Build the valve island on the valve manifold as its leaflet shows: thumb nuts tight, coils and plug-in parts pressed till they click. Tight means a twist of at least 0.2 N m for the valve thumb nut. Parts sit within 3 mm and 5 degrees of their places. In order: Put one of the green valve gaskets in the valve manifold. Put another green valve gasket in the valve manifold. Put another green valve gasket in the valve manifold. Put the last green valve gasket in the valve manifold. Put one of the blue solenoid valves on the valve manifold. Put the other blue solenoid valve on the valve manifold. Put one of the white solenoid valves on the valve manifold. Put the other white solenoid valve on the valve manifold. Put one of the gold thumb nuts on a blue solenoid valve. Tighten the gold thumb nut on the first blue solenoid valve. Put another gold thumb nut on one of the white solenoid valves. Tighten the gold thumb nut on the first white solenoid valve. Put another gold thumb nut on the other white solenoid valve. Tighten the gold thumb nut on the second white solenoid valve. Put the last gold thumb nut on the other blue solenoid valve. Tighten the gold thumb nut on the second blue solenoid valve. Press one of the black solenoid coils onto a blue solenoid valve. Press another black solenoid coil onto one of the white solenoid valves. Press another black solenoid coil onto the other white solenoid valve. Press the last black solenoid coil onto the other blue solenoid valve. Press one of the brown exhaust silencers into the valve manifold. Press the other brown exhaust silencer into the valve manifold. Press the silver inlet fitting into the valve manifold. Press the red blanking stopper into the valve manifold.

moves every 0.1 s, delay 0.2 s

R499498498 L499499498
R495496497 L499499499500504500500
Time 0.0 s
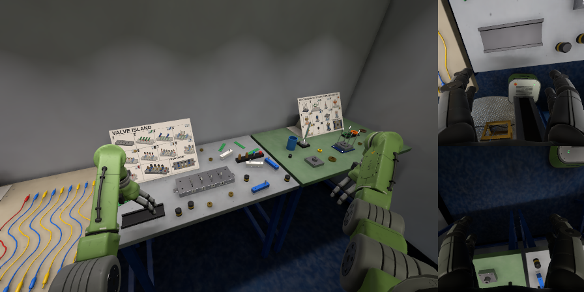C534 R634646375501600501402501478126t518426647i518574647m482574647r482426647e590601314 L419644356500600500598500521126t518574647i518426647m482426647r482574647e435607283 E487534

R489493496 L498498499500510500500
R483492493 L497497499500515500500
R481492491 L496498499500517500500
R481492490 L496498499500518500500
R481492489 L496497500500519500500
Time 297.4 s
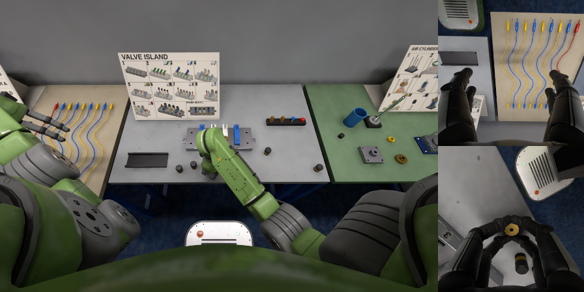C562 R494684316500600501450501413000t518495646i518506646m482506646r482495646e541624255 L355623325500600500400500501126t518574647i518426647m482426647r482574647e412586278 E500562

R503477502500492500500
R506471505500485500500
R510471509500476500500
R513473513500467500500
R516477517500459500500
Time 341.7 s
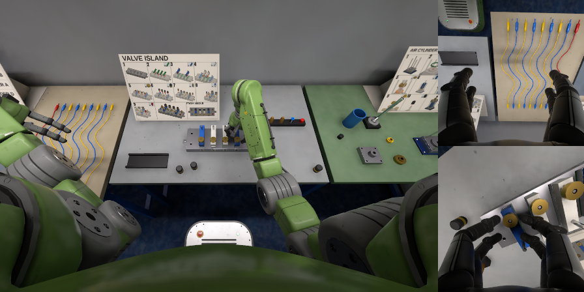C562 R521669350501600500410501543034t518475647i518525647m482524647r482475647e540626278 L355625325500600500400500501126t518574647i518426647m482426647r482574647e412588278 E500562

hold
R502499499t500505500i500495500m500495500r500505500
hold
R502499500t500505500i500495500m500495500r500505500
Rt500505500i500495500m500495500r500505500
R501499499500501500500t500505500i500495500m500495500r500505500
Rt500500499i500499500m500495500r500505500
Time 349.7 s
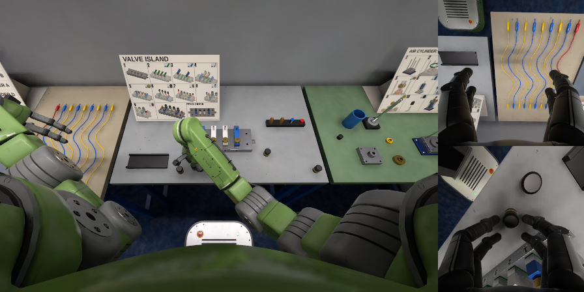C562 R476684325501600500430501571037t519474646i518526646m482527647r482474647e527635269 L356626325500600500400500501126t518574647i518426647m482426647r482574647e412589278 E500562

hold
Rt500505500i500496500m500495500r500505500
hold
Rt500504500i500496500m500495500r500505500
Rt500504500i500496500m500495500r500505500
Rt500504500i500496500m500495500r500505500
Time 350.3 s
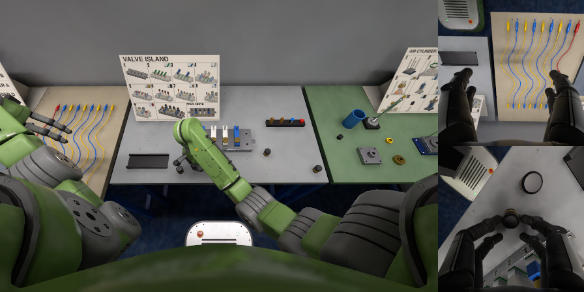C562 R476684325501600500430501571029t519478646i518523646m482523647r482478647e527635269 L356626325500600500400500501126t518574647i518426647m482426647r482574647e412589278 E500562

Rt500505500i500496500m500495500r500505500
Rt500499500i500501500m500495500r500505500
Rm500495500r500505500
Rm500495500r500505500
Rm500495500r500505500
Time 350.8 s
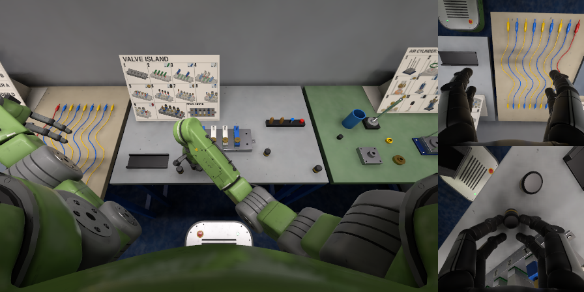C562 R476684325501600500430501571026t519480647i518522647m482516647r482485647e527635269 L356626325500600500400500501126t518574647i518426647m482426647r482574647e412589278 E500562

Rm500495500r500505500
Rm500495500r500505500
Rm500495500r500506500
Rt500501500i500499500m500498499r500502499
Rt500508498i500489497m500490495r500510495
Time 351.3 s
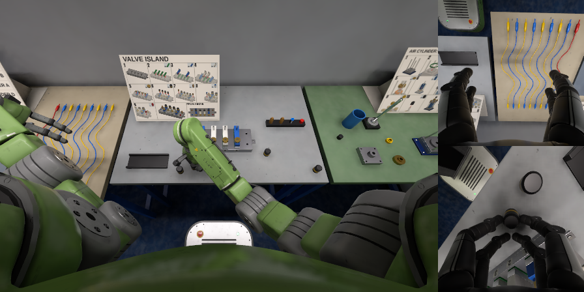C562 R476684325501600500430501571027t519479647i518522646m482508647r482492647e527635269 L356626325500600500400500501126t518574647i518426647m482426647r482574647e412589278 E500562

Rt500503500i500498500m500497500r500503500
Rt500502499i500497499m500497499r500503499
R501499500500501500500t500508497i500488496m500488494r500512494
Rt500515494i500479492m500479488r500521488
R501499499500500500500t500517493i500476490m500477486r500523486
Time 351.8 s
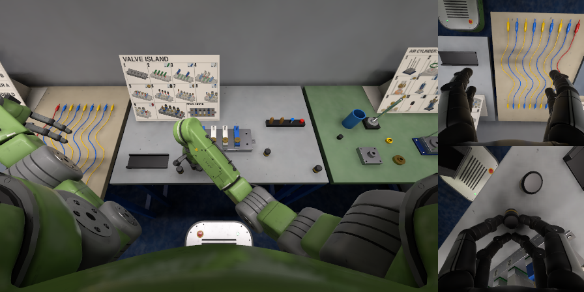C562 R476684325501600500430501571024t519481646i518521646m482507647r482494647e527635269 L356626325500600500400500501126t518574647i518426647m482426647r482574647e412589278 E500562

Rm500477487r500523487
Rr500523487
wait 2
R501492499
R501483500500499500500
R502471505500497500500
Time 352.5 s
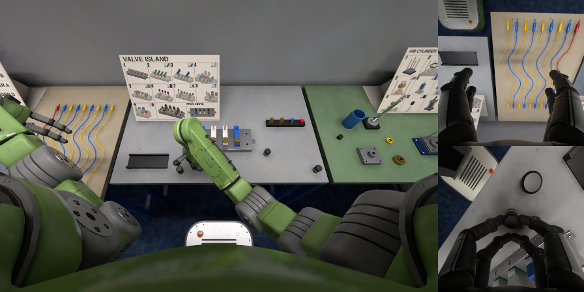C562 R476684325501600500430501572021t519483646i518519646m482505646r482495646e527635269 L356626325500600500400500501126t518574647i518426647m482426647r482574647e412589278 E500562

R503461511500495500500
R504459522500492500500
R505464532500488500500
R507471543500484500500
R508477550500481499500e489469538
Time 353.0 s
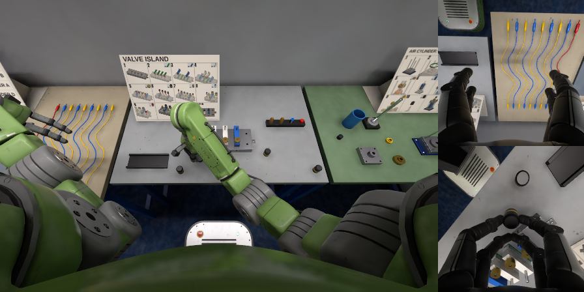C562 R476668331501600500425500566021t519483646i518519646m482505646r482495646e524629274 L356626325500600500400500501126t518574647i518426647m482426647r482574647e412589278 E500562

R508485552500480500500e491470537
R508491549501481500500
R507496540501484500500
R505498529501488501500
R504502516502493501500
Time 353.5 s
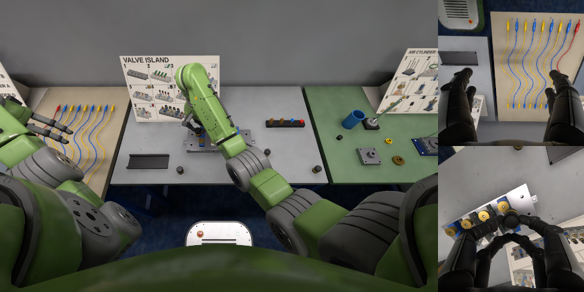C562 R480659357502600499407502537021t519483646i518519646m482505646r482495646e519614293 L356627325500600500400500501126t518574647i518426647m482426647r482574647e412589277 E500562

R502504506
R501503500501499500500
R501502499
hold
hold
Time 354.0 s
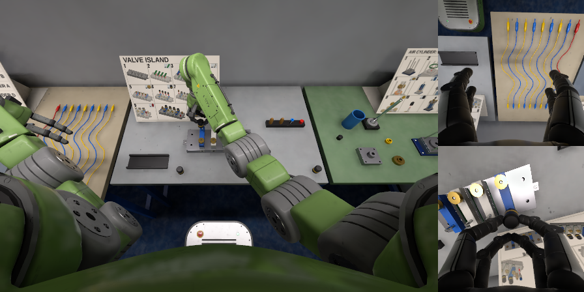C562 R481660366501600500403501526021t519483646i518519646m482505646r482495646e518610299 L356627325500600500400500501126t518574647i518426647m482426647r482574647e412589277 E500562

hold
hold
hold
hold
hold
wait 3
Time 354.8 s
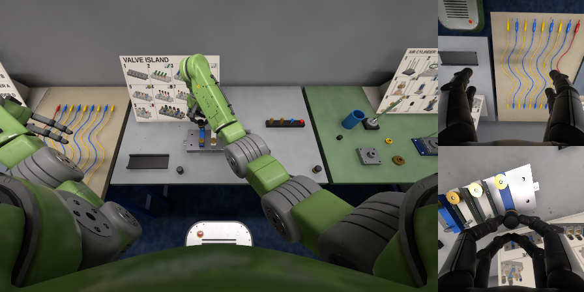C562 R481660366501600501403501525021t519483646i518519646m482505646r482495646e519611299 L356627325500600500400500501126t518574647i518426647m482426647r482574647e412589277 E500562

R502499498
R503500497500500501500
R503501497
R502501498
R502502499
R501503499
R501504499
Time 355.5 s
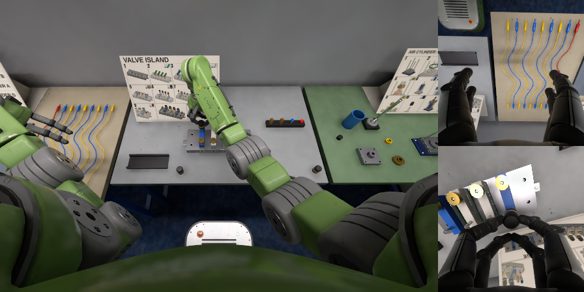C562 R482661365501600501403500525021t519483646i518519646m482505646r482495646e519612299 L356627325500600500400500501126t518574647i518426647m482426647r482574647e412589277 E500562

R501504499
R502504499
R501504499
R501504498
R501504498
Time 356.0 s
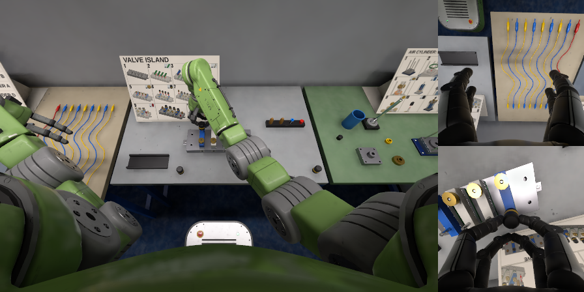C562 R482664365501600501403501525021t519483646i518519646m482505646r482495646e519613298 L356627325500600500400500501126t518574647i518426647m482426647r482574647e412589277 E500562

R502504499
R501503499
R501503499
R501504499
R501504499
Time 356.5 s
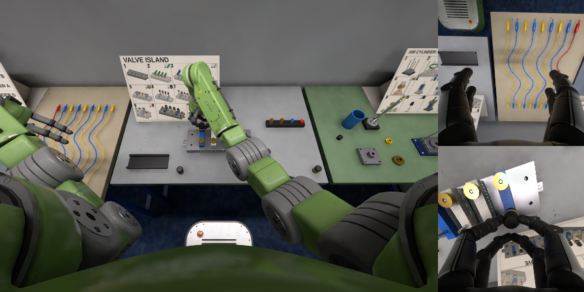C562 R482667365501600501403501525021t519483646i518519646m482505646r482495646e519614298 L356627325500600500400500501126t518574647i518426647m482426647r482574647e412589277 E500562

R501504499
R501504499
R501505499
R501505499
R501498499
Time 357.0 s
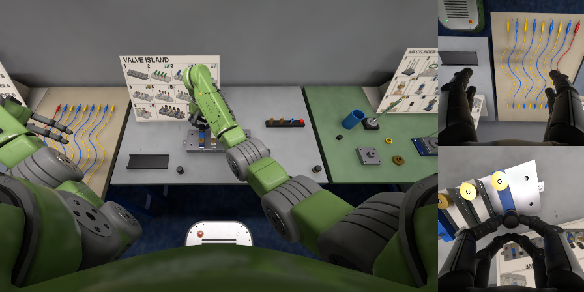C562 R482669366501600501403500525020t519483646i518519646m482505646r482495646e519614298 L356627325500600500400500501126t518574647i518426647m482426647r482574647e412589278 E500562

hold
R501500500
hold
hold
hold
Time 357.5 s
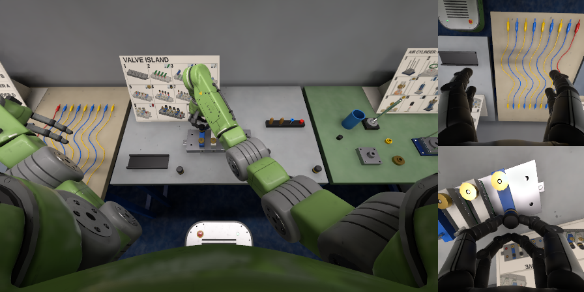C562 R482668365501600500403501525020t519482646i518519646m482505646r482495646e519614298 L356627325500600500400500501126t518574647i518426647m482426647r482574647e412589278 E500562

R501498499
R501497499
hold
hold
hold
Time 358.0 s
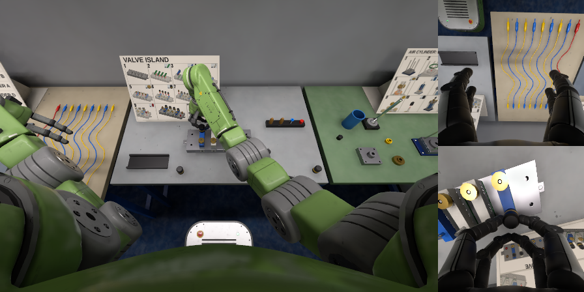C562 R482668365501600500403501525020t519482646i518519646m482505646r482495646e519614298 L356627325500600500400500501126t518574647i518426647m482426647r482574647e412589277 E500562

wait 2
Rt500508497i500488496m500488494r500512494
Rt500501500i500499500m500499500r500501500
Rt500499500i500501500m500501500r500499500
R501497499t500499500i500501500m500501500r500499500
R502491499t500499499i500502499m500502499r500498499
R501486497t500498499i500502499m500502499r500498499
R499484493500501499500t500491500i500509500m500513500r500487500
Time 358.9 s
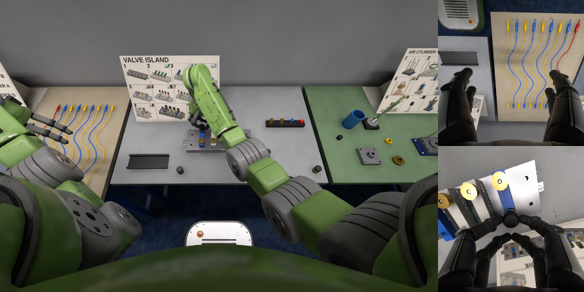C562 R482668365501600501403500525025t519480647i518521646m482507646r482493646e519614298 L356627325500600500400500501126t518574647i518426647m482426647r482574647e412589277 E500562

R496486486500502499500m500518501r500482501
R489492473500504500500t500495501i500505501r500484501
R481497459500506500500t500501500i500500501
R475502448499509500500i500497500
R472506441499510500500
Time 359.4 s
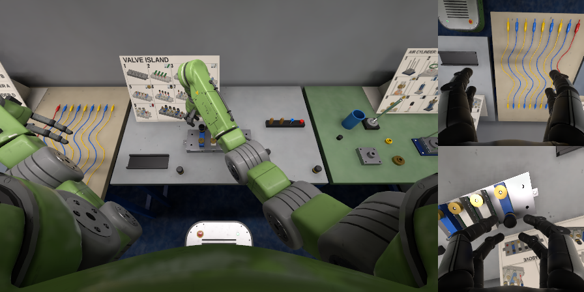C562 R479661359501600501404501529042t519471647i518529646m482523646r482477647e519615294 L356627325500600500400500501126t518574647i518426647m482426647r482574647e412589277 E500562

R472511441499510500500
R474515445499509500500
R480521455499507500500
R486525468500505500500
R493521482499503500500
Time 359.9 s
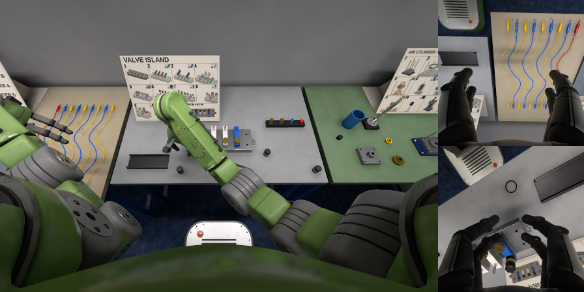C562 R464665330501600501411501545038t519473646i518527646m482526647r482473647e517624277 L356627325500600500400500501126t518574647i518426647m482426647r482574647e412589278 E500562

R498513493
R500507498
R500503498
R501501498
hold
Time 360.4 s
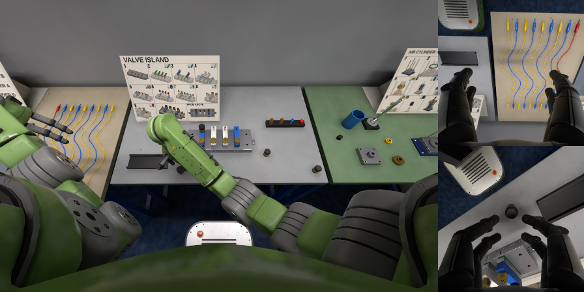C562 R460675321502600500413501549037t519473646i518527646m482526647r482473647e517629272 L356627325500600500400500501126t518574647i518426647m482426647r482574647e412589278 E500562

hold
hold
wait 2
R500507500
R500514501
R500517500
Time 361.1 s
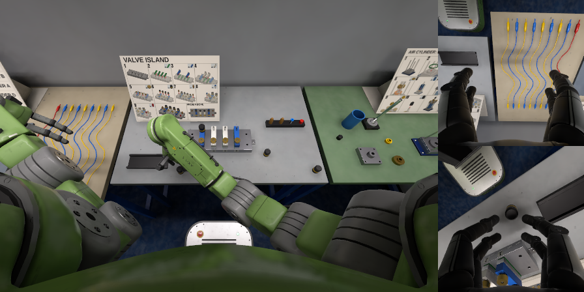C562 R460675321502600500413501549037t519473646i518527646m482526647r482473647e517629272 L356627325500600500400500501126t518574647i518426647m482426647r482574647e412589278 E500562

R501517499501500501500
R501513499
R501508499
R501503499
hold
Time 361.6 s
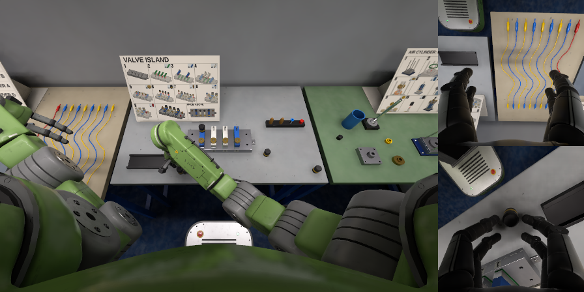C562 R460684322501600500413501549037t519473646i518527646m482526647r482473647e518632271 L356627325500600500400500501126t518574647i518426647m482426647r482574647e412589278 E500562

hold
Rt499502500i500498500m500497500r500503500
R502500498500501500500t499504500i500495500m500495500r500505500
Rt500504500m500495500r500505500
R501499499500500500500t500504500i500495500m500495500r500505500
Rt500504500i500495500m500495500r500505500
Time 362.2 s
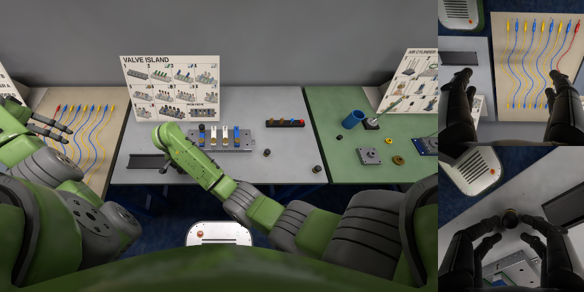C562 R460685322501600501413501550034t518475646i518525646m482524647r482476647e518632271 L356627325500600500400500501126t518574647i518426647m482426647r482574647e412589278 E500562

R501499499t500504500i500495500m500495500r500505500
Rt500504500i500495500m500495500r500505500
Rt500499500i500501500m500495500r500505500
Rm500495500r500505500
Rm500495500r500505500
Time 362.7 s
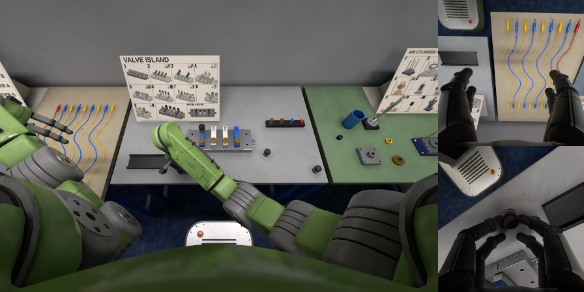C562 R460685321501600500413501550023t518480647i518520647m482517647r482483647e518632271 L356627325500600500400500501126t518574647i518426647m482426647r482574647e412589278 E500562

Rm500495500r500505500
Ri500499500m500495500r500506500
Rm500495500r500506500
Rm500495500r500505500
Rt500507498i500490497m500491496r500509496
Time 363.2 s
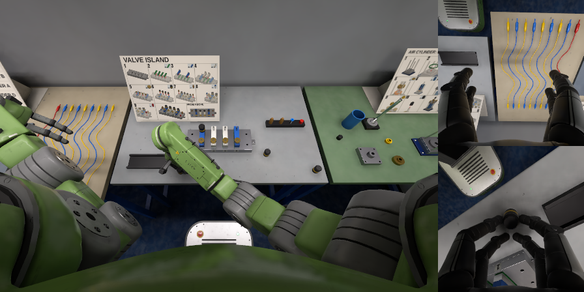C562 R460685321501600500413501550026t518479647i518521647m482509647r482491647e518632271 L356627325500600500400500501126t518574647i518426647m482426647r482574647e412589278 E500562

Rt500514495i500480492m500483490r500517490
Rt500518493i500474489m500477486r500524486
hold
Rr500522487
Ri500477490
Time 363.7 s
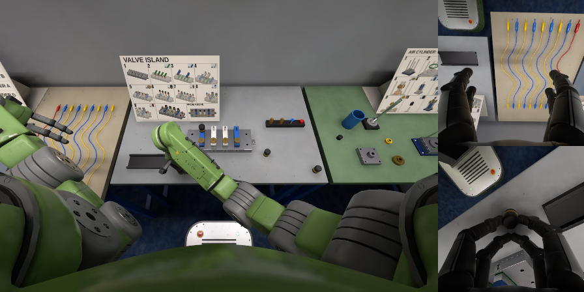C562 R460685321501600500413501550020t518481646i518518646m482505646r482495646e518632271 L356627325500600500400500501126t518574647i518426647m482426647r482574647e412589278 E500562

Rt500517493
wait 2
R501492499
R502484500
R505473504
R509464510
R516462518
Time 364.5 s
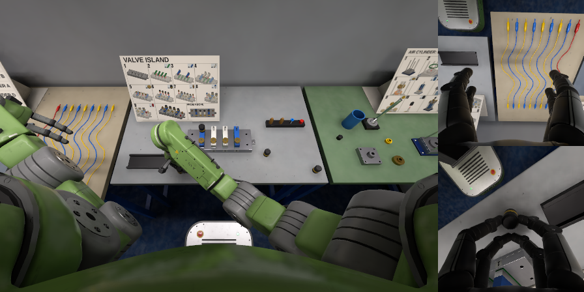C562 R460682322501600501413501550020t518481646i518517646m482505646r482495646e518631271 L356627325500600500400500501126t518574647i518426647m482426647r482574647e412589278 E500562

R522466526
R529472535
R535476540
R539482544500499500500
R539488546
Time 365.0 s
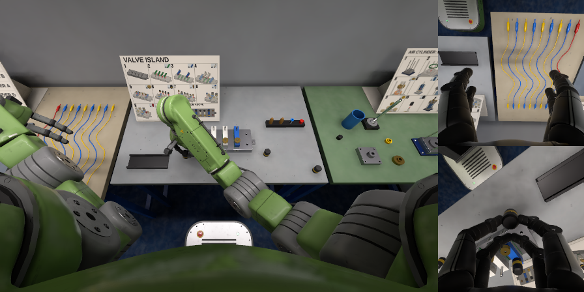C562 R469664334501600501413500550020t518481646i518517646m482505646r482495646e519625279 L356627325500600500400500501126t518574647i518426647m482426647r482574647e412589278 E500562

R538492545
R535495541
R529498533
R522500523
R513502512
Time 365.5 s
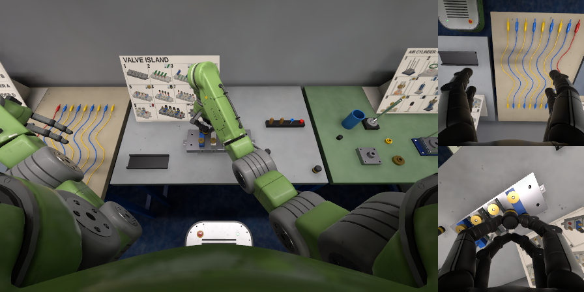C562 R489658358501600500413501549020t518481646i518517646m482505646r482495646e524617292 L356627325500600500400500501126t518574647i518426647m482426647r482574647e412589277 E500562

R505504504
R502503500
R502502499
R502501499
hold
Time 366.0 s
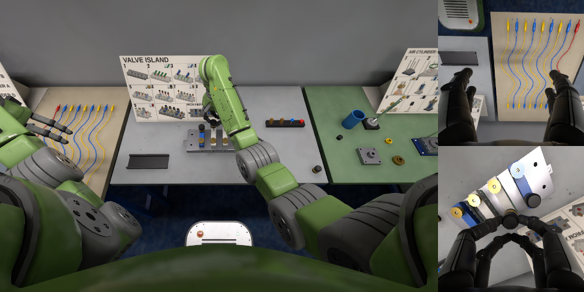C562 R495660365501600500413501549020t518481646i518517646m482505646r482495646e526616296 L356627325500600500400500501126t518574647i518426647m482426647r482574647e412589277 E500562

R501500499
hold
hold
hold
hold
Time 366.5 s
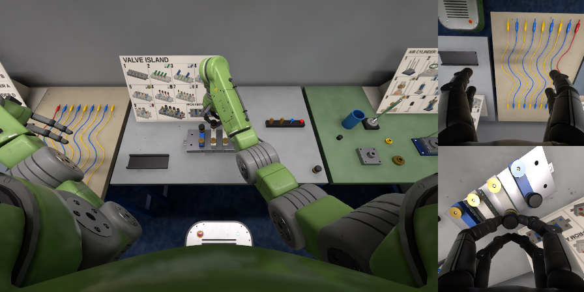C562 R496661365501600500413501549020t518481646i518517646m482505646r482495646e526617296 L356627325500600500400500501126t518574647i518426647m482426647r482574647e412589277 E500562

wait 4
R501499498
R501500498499500499500
R501501498
R500503498500500500500
R501505498
R501505499
R501504499
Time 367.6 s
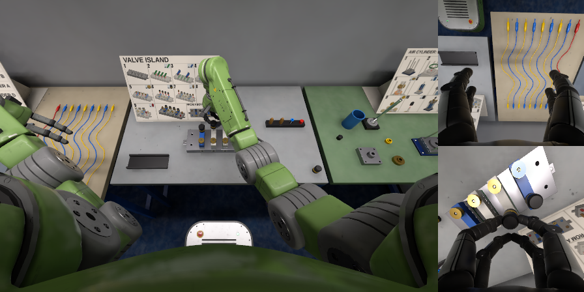C562 R496662365502600500413502549020t518481646i518517646m482505646r482495646e526617296 L356627325500600500400500501126t518574647i518426647m482426647r482574647e412589277 E500562

R501504499
R501505499
R501505499
R502504498
R502504499
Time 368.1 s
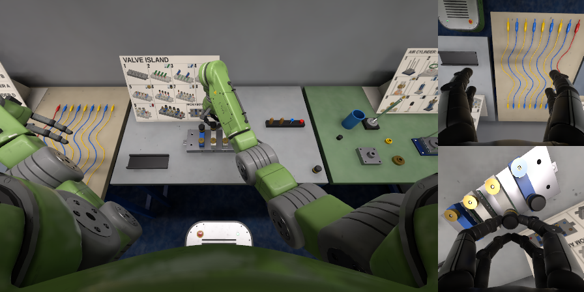C562 R495665365502600500413502549020t518481646i518517646m482505646r482495646e526618296 L356627325500600500400500501126t518574647i518426647m482426647r482574647e412589277 E500562

R501505499
R501505499
R501504498
R501504498
R501506498
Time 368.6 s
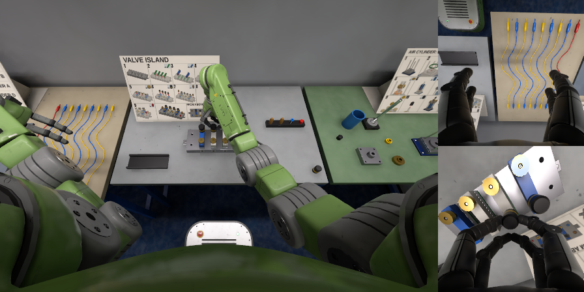C562 R496668365502600500413502549020t518481646i518517646m482505646r482495646e526619296 L356627325500600500400500501126t518574647i518426647m482426647r482574647e412589277 E500562

R501506498
R501499499
hold
R501500499
hold
